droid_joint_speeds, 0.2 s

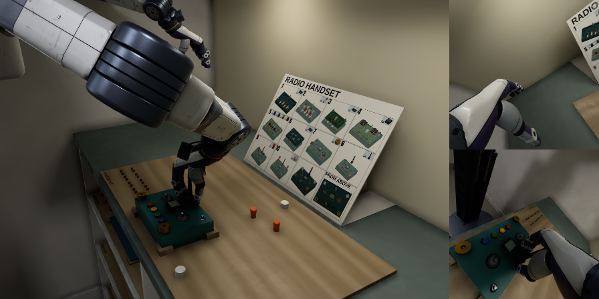R joints 47 64 -81 97 109 -54 -90, 389 -271 67, 1 0 -100, -23 97 0, 22, tips 15 28 124, 24 65 125, 6 65 125, -10 41 60, -22 40 55. L joints 94 37 -107 90 -122 56 -114, 664 167 268, 0 0 -100, -100 1 0, 96, tips 15 12 123, 21 -106 124, 4 -106 125, -13 -106 122, -28 -104 102. Torso joints 886. Base. Camera 21 -934 509, 53 75 -39, 82 -58 0

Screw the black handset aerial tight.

[0.32, -0.47, -0.16, -0.34, -0.25, -1.14, -1.17, 0.77, 0.000, 0.000, 0.000, 0.000, 0.000, 0.000, 0.000, 0.000, 0.000, 0.000, 0.000, 0.000, -0.005, 0.005, 0.000, 0.00, 0.00, 0.00, 0.01, -0.01, 0.01, 0.01, 0.00, 0.000, 0.000, 0.000, 0.000, 0.000, 0.000, 0.000, 0.000, 0.000, 0.000, 0.000, 0.000, 0.000, 0.000, 0.000, 0.000, 0.000, 0.000, 0.00]
